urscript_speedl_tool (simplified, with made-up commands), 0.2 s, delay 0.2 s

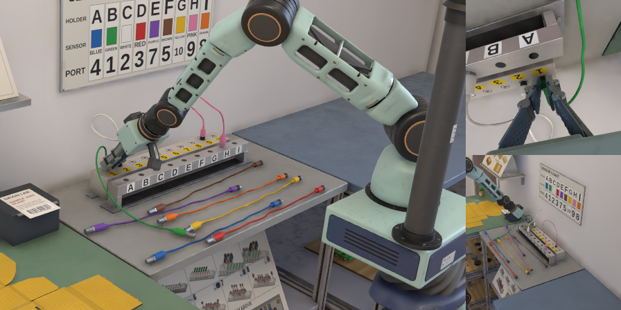R -220 769 1697, -51 71 47, -67 1 -74, 13. Base. Camera 855, 4 39 92, 100 -9 0

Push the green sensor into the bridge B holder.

speedl(in_tool([0.000, 0.000, 0.000, 0.00, 0.00, 0.00]), a=5)
rq_move(209)
set_base([0.000, 0.000, 0.00])
